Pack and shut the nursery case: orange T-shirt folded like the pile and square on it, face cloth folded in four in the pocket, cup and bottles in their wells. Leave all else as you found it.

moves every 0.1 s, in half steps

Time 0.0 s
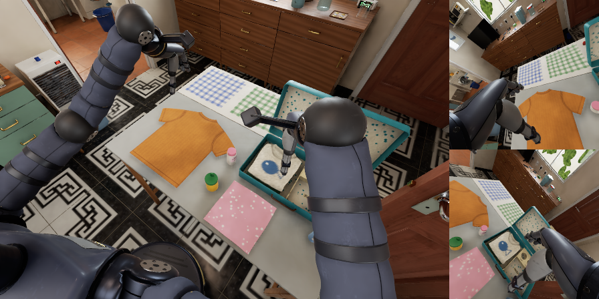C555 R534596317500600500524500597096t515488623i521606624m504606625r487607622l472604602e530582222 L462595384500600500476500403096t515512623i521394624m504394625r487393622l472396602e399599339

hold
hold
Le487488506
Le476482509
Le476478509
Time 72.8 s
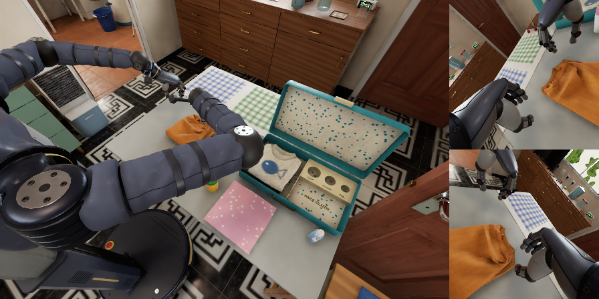C555 R475661407500600500511500599035t515522624i521572625m504572625r487573622l473574609e507590313 L437660440500600500405500468035t515478624i521428625m504428625r487427622l472426609e337593419

R497498501
R499498502 L501498498
hold
hold
hold
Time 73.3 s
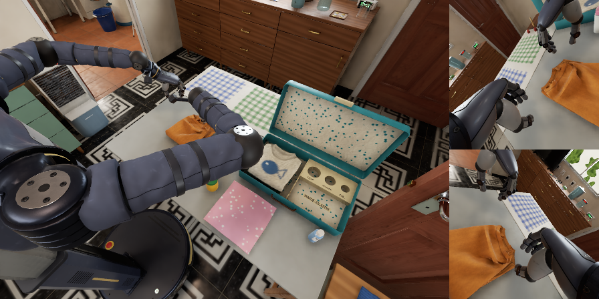C555 R475661407500600500511500599035t515522624i521572625m504572625r487573622l473574609e507589313 L437660440500600500405500468035t515478624i521428625m504428625r487427622l472426609e337593419

R512488468500496500500e518484469 L508502479500484500500t500505500i500496500m500496500r500496500l500496500
R524478435500492500500e532472440 L517504459500468500500
R531474423500490500500 L522506446500464500500t500511500i500489500m500489500r500489500l501491500
R530478427500490500500 L522506446500462500500t500503500i500497500m501497500r500497500l500497500
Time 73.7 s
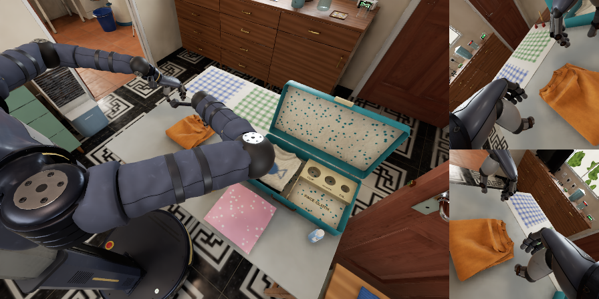C555 R479657396501600500506500600035t515522624i521572625m504572625r487573622l473574609e512585303 L440660433500600500413500452046t515484624i521423625m503422625r487422622l473420609e340595419

R527478433500490500500 L521510452500462500500t500509500i500491500m501491500r500491500l500490500e533518496
R525478436499490502500 L520514458500462500500t500503500i500497500m500498500r500498500l500496500
R524476438499492502500 L521514459500464500500t500511500i500489500m500490500r500490500l500491498
R525474436499492502500 L523514460500464500500t500503500i500498500m500498500r500498500l500499500
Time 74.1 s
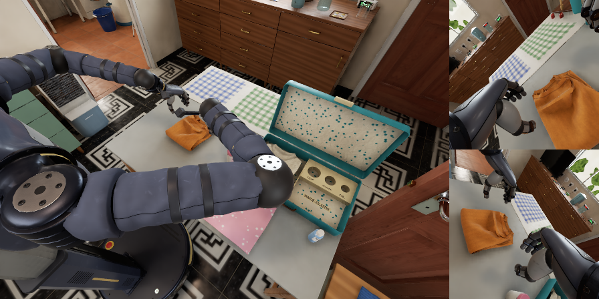C555 R484652383500600501499499600035t515522624i521572625m504572625r487573622l473574609e517581287 L444663424500600500429500429061t515491624i521414625m504415625r487414622l473414610e348600417

R524472435500490500500 L525516464500462500500t500510500i500491500m500490500r500490500l499490497
R523472437498490499500 L525518468500462500500t501504500i500497500m500496500r500496500l499494498
R520474438497488501500 L525522468502468501500t501511500i500489500m500488500r500489499l500490496
R519476439499486502500 L525526468503474499500t500504500i500496500m500496500r500496499l500496498
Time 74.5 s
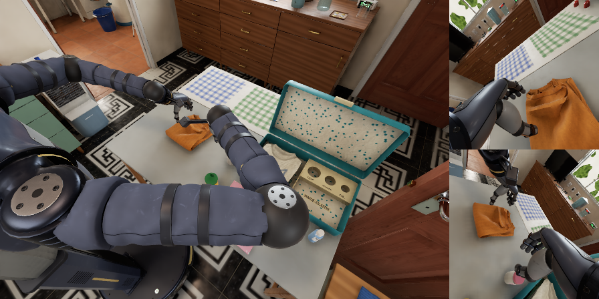C555 R489646369500600500491500600035t515522624i521572625m504572625r487573622l473574609e518578271 L450667416500600500451500413079t515500625i521406626m504406625r487406622l472405607e359606413

R516476436500484500500 L523534467503478499500t500510499i500491500m500489500r500489500l500492496e549524475
R514476432500484500500 L521538471503478499500t500505500i500495500m500495500r500495500l499495498e545524475
R512478440500484500500 L516538479504478498500t500507499i500493499m500492500r500493500l499493496e538526474
R509484452497486501500 L512536486503478499500t500504499m500496500l500496498
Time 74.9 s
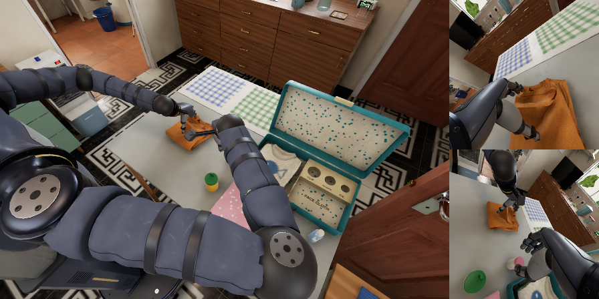C555 R493641355500600501480499598035t515522624i521572625m504572625r487573622l473574609e515576255 L455675410501600502466503406096t515509624i521396625m504396626r487396622l472398604e368612408

R507488467497488501500 L506530494i500498499
R507492476500492500500 L500526500502496501500
R505492480500494500500 L499524502
R502494480500494500500 L498522499i500499500
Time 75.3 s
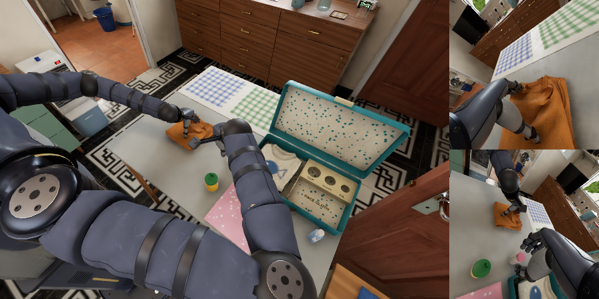C555 R494639349500600501473499596035t515522624i521572625m504572625r487573622l473574609e513576248 L455681410500600503472503404096t515512623i521395624m504394626r487394622l472396602e371616404

R501494482500494500500 L498520499
R502494485 L500518500
R503496490498496499500 L500516500
R503498495500494500500 L497512501
